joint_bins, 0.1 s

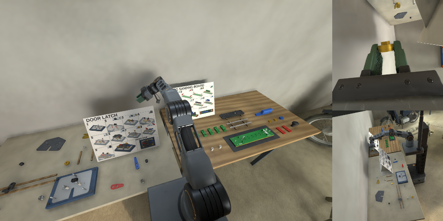R joints -1 59 45 56 77 82, 695 164 1123, 7 81 -58, -100 9 0, 25. Torso joints 582. Base. Camera 20 145 1615, 71 -19 -68, -26 -97 0

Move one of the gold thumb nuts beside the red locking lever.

128 113 142 128 128 128 0 128 128 128 128
